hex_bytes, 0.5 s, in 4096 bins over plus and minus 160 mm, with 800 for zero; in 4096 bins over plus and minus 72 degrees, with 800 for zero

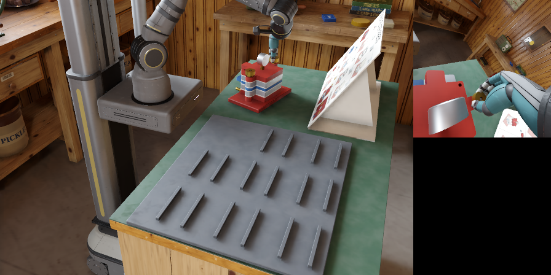R 220 533 1299, 0 100 0, 10 0 99, 15, tips 14 26 104, 18 52 104, 3 55 105. Base. Camera 657, 0 55 84, 100 1 0

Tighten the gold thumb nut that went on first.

7FE8087F68007FEAE8FFF7FA8058027FC7E97FB80B7F47FA800800800
